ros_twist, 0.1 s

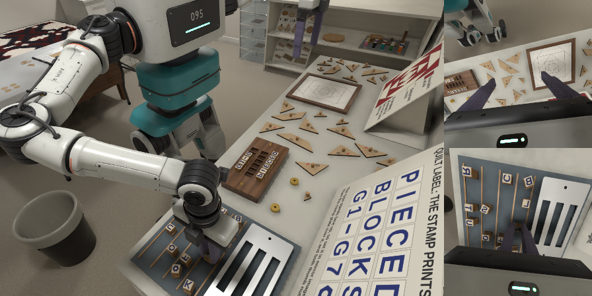R 483 -366 811, 0 0 -100, 100 8 0, 18. L 339 340 1037, 0 0 -100, 0 100 0, 128. Base. Camera 691 -540 1387, -49 56 -67, 77 63 -4

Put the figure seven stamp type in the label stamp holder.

right_twist: {linear: {x: -0.001, y: -0.001, z: 0.069}, angular: {x: 0.00, y: 0.00, z: 0.00}}
right_gripper: {position: 0.010}
left_twist: {linear: {x: 0.000, y: 0.000, z: 0.000}, angular: {x: 0.00, y: 0.00, z: 0.00}}
left_gripper: {position: 0.128}
cmd_vel: {linear: {x: 0.000, y: 0.000}, angular: {z: 0.00}}
